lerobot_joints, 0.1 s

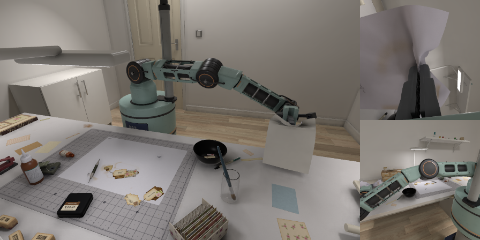R joints -77 82 26 41 -120 102 29, 317 727 911, 99 -8 10, -10 -1 99, 2. Torso joints 50. Camera 971 555 1231, -84 -30 -44, -32 95 -3
{"j1.pos": -76.9, "j2.pos": 82.2, "j3.pos": 26.2, "j4.pos": 40.7, "j5.pos": -120.0, "j6.pos": 102.3, "j7.pos": 28.9, "grip.pos": 2, "t1.pos": 50.4}

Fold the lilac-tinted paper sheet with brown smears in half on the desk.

{"j1.pos": -77.7, "j2.pos": 84.6, "j3.pos": 22.8, "j4.pos": 40.2, "j5.pos": -126.1, "j6.pos": 102.2, "j7.pos": 29.9, "grip.pos": 2, "t1.pos": 49.1}
